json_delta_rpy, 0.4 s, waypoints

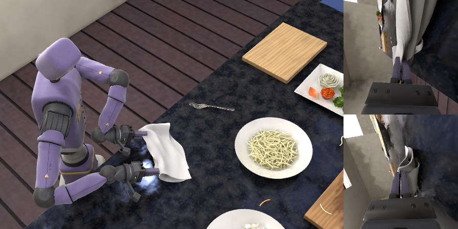R 379 -254 73, 90 24 -36, -35 -9 -93, 2. L 333 -76 73, 90 24 -36, -35 -10 -93, 3. Camera 503 -1168 1440, -3 66 -75, 100 -3 -6

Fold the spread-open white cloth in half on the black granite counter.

{"right": {"position": {"x": -8.0, "y": -1.7, "z": -2.0}, "rotation": {"roll": -1.4, "pitch": 5.3, "yaw": -0.1}, "grip": 0.00}, "left": {"position": {"x": -6.0, "y": -1.8, "z": -2.0}, "rotation": {"roll": -1.4, "pitch": 5.3, "yaw": -0.1}, "grip": 0.00}}
